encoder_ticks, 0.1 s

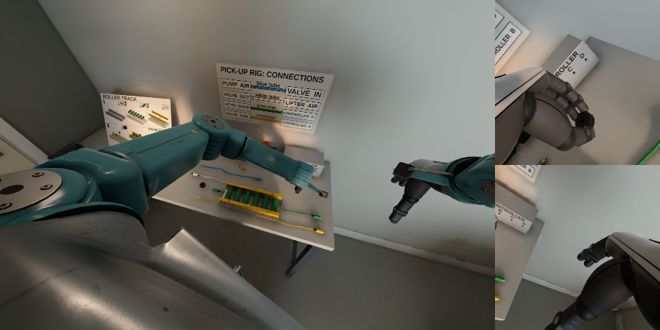R joints 70 31 -57 122 44 -108 68, 459 -115 347, 0 0 -100, 100 0 0, 96, tips 15 -12 123, 21 106 124, 4 106 125. L joints 76 20 -106 81 34 -63 95, 550 101 100, 1 -1 -100, -98 -17 0, 19, tips 15 -30 124, 24 -64 125, 6 -64 125. Torso joints 411. Base. Head 35 47. Camera 103 46 667, 56 39 -73, 57 -82 0
2846,2397,1398,3432,2545,823,2820,96,15,-12,123,21,106,124,4,106,125,2907,2277,843,2971,2438,1332,3128,19,15,-30,124,24,-64,125,6,-64,125,411,0,0,2048,2447,2583

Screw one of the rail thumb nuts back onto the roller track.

2847,2397,1399,3431,2546,822,2820,96,15,-12,123,21,106,124,4,106,125,2896,2295,880,3018,2461,1130,3315,4,17,-46,119,23,-56,123,6,-56,122,410,0,0,2048,2447,2583
